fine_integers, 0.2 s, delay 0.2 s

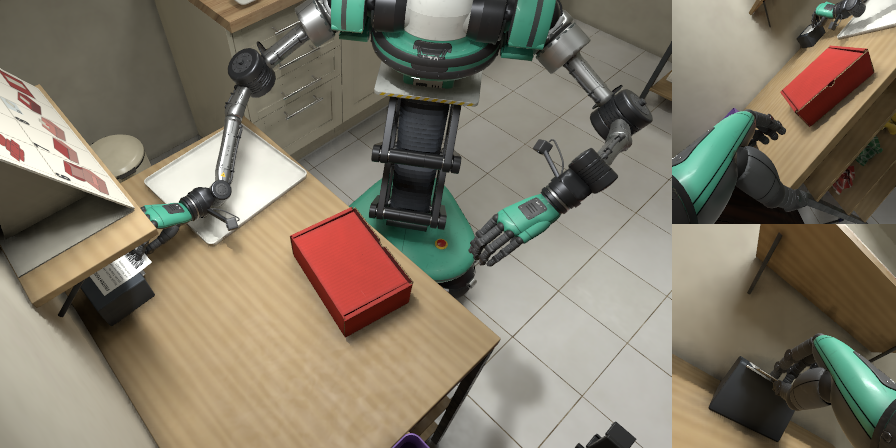R 697 -546 900, 73 -48 -49, 40 -27 87, 0, tips 17 42 123, 27 53 125, 5 55 125, -12 53 121, -28 52 109. L 570 191 970, 12 -17 -98, -55 81 -21, 83, tips 15 2 124, 21 -96 125, 4 -96 126, -12 -96 122, -28 -96 107. Base. Camera 1175 26 1785, -58 -15 -80, -22 97 -3
69719,-54637,90027,18816,10096,6009,0,1666,4246,12312,2676,5311,12494,459,5453,12465,-1215,5286,12118,-2752,5154,10941,57045,19099,97029,-9094,29189,-3058,8327,1512,210,12390,2133,-9619,12536,435,-9613,12561,-1249,-9636,12166,-2761,-9614,10652,0,0,0

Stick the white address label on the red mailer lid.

70383,-54878,93067,18884,10197,5971,0,1821,6800,11016,1976,3611,11694,497,4657,12037,-1174,4959,11990,-2756,5099,10943,57098,19068,97021,-9096,29192,-3053,8288,1508,263,12426,2199,-9531,12534,436,-9564,12558,-1244,-9692,12205,-2794,-9655,10606,4,-12,2
